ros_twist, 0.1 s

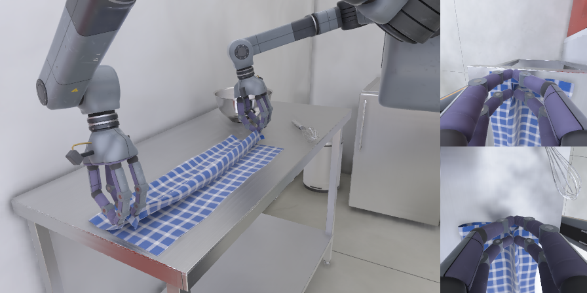R 549 -224 72, -21 -11 -97, -98 0 21, 0, tips 22 -4 177, 22 8 178, -22 9 175, -22 -10 176. L 540 430 71, -22 10 -97, 98 0 -22, 0, tips 22 4 176, 22 -8 177, -22 -9 176, -22 9 175. Camera 16 858 453, 51 -78 -35, -85 -53 -4

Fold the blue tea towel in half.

right_twist: {linear: {x: -0.040, y: 0.000, z: -0.066}, angular: {x: 0.00, y: 0.17, z: 0.00}}
right_gripper: {position: 0.000}
right_thumb: {thumb_x: 0.000, thumb_y: 0.000, thumb_z: 0.000}
right_index: {index_x: 0.000, index_y: 0.000, index_z: 0.000}
right_middle: {middle_x: 0.000, middle_y: 0.000, middle_z: 0.000}
right_ring: {ring_x: 0.000, ring_y: 0.000, ring_z: 0.000}
left_twist: {linear: {x: -0.033, y: -0.001, z: -0.065}, angular: {x: 0.01, y: 0.19, z: 0.00}}
left_gripper: {position: 0.000}
left_thumb: {thumb_x: 0.000, thumb_y: 0.000, thumb_z: 0.000}
left_index: {index_x: 0.000, index_y: 0.000, index_z: 0.000}
left_middle: {middle_x: 0.000, middle_y: 0.000, middle_z: 0.000}
left_ring: {ring_x: 0.000, ring_y: 0.000, ring_z: 0.000}
